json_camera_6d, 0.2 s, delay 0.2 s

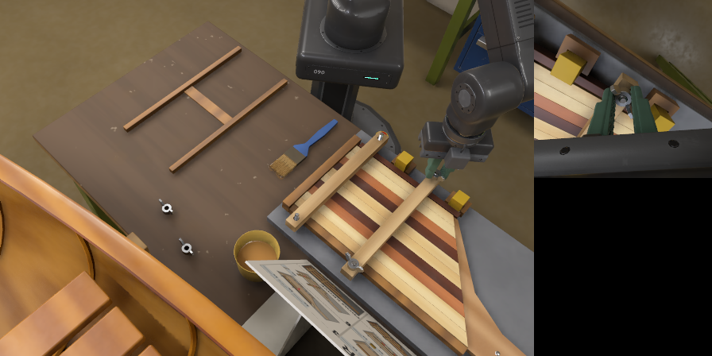R 322 -12 923, -2 52 85, 100 8 -3, 17. Base. Camera 846, 2 -53 -85
{"arm": {"position": [0.322, -0.012, 0.923], "rotation": [0.085, -0.849, 0.521, 0.996, 0.082, -0.028], "gripper": 0.017}, "base": [0.000, 0.000, 0.000]}

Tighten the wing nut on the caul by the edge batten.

{"arm": {"position": [0.322, -0.012, 0.923], "rotation": [0.831, -0.468, 0.300, 0.555, 0.714, -0.426], "gripper": 0.011}, "base": [0.000, 0.000, 0.000]}
